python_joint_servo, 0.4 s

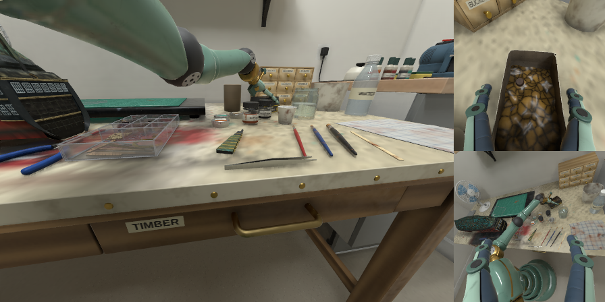R joints 133 23 -23 74 106 -114 124, 322 -85 489, 29 77 -57, 79 -53 -31, 83, tips 0 -50 96, 0 49 97. L joints 84 32 -47 42 65 -53 76, 680 290 39, 72 -14 -68, -20 -98 -1, 83, tips 0 50 96, 0 -49 97. Torso joints 187. Head 36 23. Camera 117 55 90, 74 54 -39, 59 -81 0
right.servo_j([2.315, 0.402, -0.398, 1.297, 1.843, -1.985, 2.172])
right.gripper.move(0.083)
right.move_thumb(0.000, -0.050, 0.096)
right.move_index(0.000, 0.049, 0.097)
left.servo_j([1.466, 0.565, -0.825, 0.728, 1.132, -0.925, 1.332])
left.gripper.move(0.083)
left.move_thumb(0.000, 0.050, 0.096)
left.move_index(0.000, -0.049, 0.097)
torso.move(0.187)
head.move(0.631, 0.402)

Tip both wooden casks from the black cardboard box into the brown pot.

left.servo_j([1.468, 0.559, -0.824, 0.719, 1.132, -0.922, 1.327])
left.gripper.move(0.074)
left.move_thumb(0.000, 0.042, 0.097)
left.move_index(0.000, -0.041, 0.097)
